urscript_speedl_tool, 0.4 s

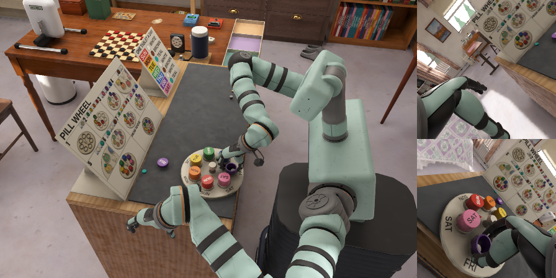R 83 840 685, 8 100 1, -97 7 23, 38, tips 13 13 105, 18 65 105, 3 64 105. L -132 731 392, 0 100 1, 97 0 -23, 81, tips 13 11 103, 18 -87 105, 3 -89 105. Camera 881, 1 72 70, 100 -1 0

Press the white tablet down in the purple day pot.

speedl(in_tool([0.000, 0.000, 0.000, 0.00, 0.00, 0.00]), a=5) # right
rq_move(111) # right
set_thumb([0.000, 0.000, 0.000]) # right
set_index([0.000, 0.000, 0.000]) # right
set_middle([0.000, 0.001, 0.000]) # right
speedl(in_tool([0.000, 0.000, 0.000, 0.00, 0.00, 0.00]), a=5) # left
rq_move(0) # left
set_thumb([0.000, 0.000, 0.000]) # left
set_index([0.000, 0.000, 0.000]) # left
set_middle([0.000, 0.000, 0.000]) # left
